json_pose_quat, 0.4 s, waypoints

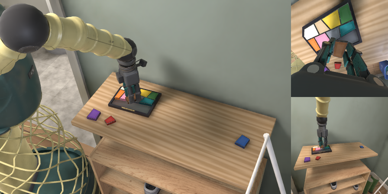R 611 -37 76, 0 0 -100, 45 -89 0, 35. Base. Camera 840 -1040 1076, -12 70 -71, 99 8 -10
{"arm": {"position": [0.611, -0.037, 0.076], "rotation": [0.001, -0.972, -0.234, 0.000], "gripper": 0.035}, "base": [0.000, 0.000, 0.000]}

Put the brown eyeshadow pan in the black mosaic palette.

{"arm": {"position": [0.585, -0.031, 0.070], "rotation": [0.001, -0.999, -0.044, 0.000], "gripper": 0.032}}
